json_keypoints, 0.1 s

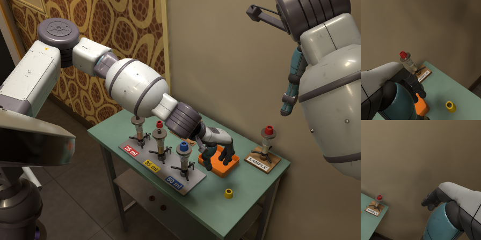R 678 -142 547, 0 0 -100, 100 0 0, 119, tips 21 -13 152, 30 130 154, 6 130 155. L 682 97 143, 0 -1 -100, -99 15 0, 39, tips 21 -28 154, 34 -88 155, 9 -88 155. Base. Camera 120 -387 934, 50 59 -63, 75 -66 -2
{"right": {"points": [677.8, -142.4, 667.2, 608.3, -142.4, 547.2, 747.3, -142.4, 547.3], "thumb": [21.3, -13.5, 151.9], "index": [30.0, 129.6, 153.6], "middle": [5.7, 130.3, 154.5]}, "left": {"points": [682.0, 97.6, 262.9, 652.8, 101.0, 142.9, 711.3, 92.3, 143.0], "thumb": [21.0, -28.0, 153.8], "index": [34.0, -87.5, 155.1], "middle": [8.7, -87.7, 154.6]}, "base": [0.0, 0.0, 0.000]}

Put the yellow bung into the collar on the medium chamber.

{"right": {"points": [678.5, -143.0, 664.5, 608.8, -143.0, 544.6, 747.8, -143.0, 544.4], "thumb": [21.3, -13.4, 152.0]}, "left": {"points": [691.6, 68.4, 223.5, 661.9, 69.4, 103.5, 721.1, 66.4, 103.5], "thumb": [21.2, -27.7, 153.8], "index": [33.9, -87.8, 155.1], "middle": [8.7, -87.8, 154.5]}, "base": [-0.1, -0.1, 0.000]}
